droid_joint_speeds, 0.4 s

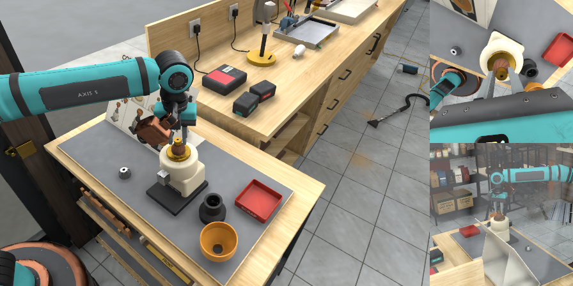R joints 41 6 84 0 90 112, 561 -431 243, 0 0 -100, 46 -89 0, 30. Camera 60 -781 807, 66 30 -69, 45 -89 4

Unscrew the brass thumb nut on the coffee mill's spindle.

[0.00, 0.00, -0.01, 0.00, 0.01, -0.44, 0.87]
